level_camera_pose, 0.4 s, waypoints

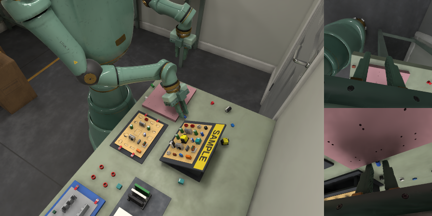R 104 761 572, 39 84 -37, 69 0 73, 19. L 102 678 862, 0 100 0, 86 0 -51, 30. Base. Camera 1585, 1 79 62, 100 -1 0
R526690393539584463569500573019 L526669466500600500586500449030 B500500500

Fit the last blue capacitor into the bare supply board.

R527692393540584463568500573014
